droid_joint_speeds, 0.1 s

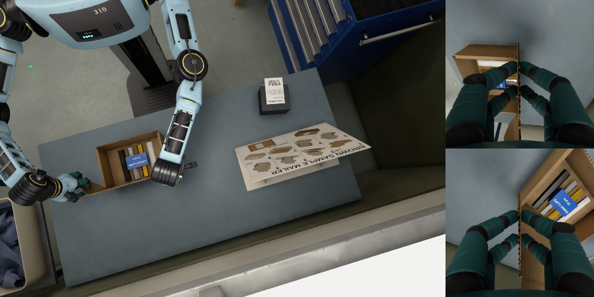R joints 72 39 -60 76 -104 100 81, 569 -240 211, 2 9 -100, -65 76 6, 0, tips 18 -7 131, 19 7 131, -19 7 131, -19 -8 131. L joints 82 5 -68 39 78 -96 -148, 604 67 207, -8 -13 -99, 100 -1 -8, 0, tips 18 6 131, 19 -9 131, -19 -8 131, -19 7 131. Torso joints 738. Base. Camera 685 236 1110, -12 4 -99, 28 96 0

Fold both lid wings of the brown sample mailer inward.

[-0.01, -0.01, 0.01, -0.01, 0.01, 0.02, 0.20, 1.00, 0.000, 0.000, 0.000, 0.000, 0.000, 0.000, 0.000, 0.000, 0.000, 0.000, 0.000, 0.000, -0.07, 0.16, 0.05, 0.35, -0.01, -0.03, 0.60, 1.00, 0.000, 0.000, 0.000, 0.000, 0.000, 0.000, 0.000, 0.000, 0.000, 0.000, 0.000, 0.000, 0.000, 0.000, 0.000, 0.00]
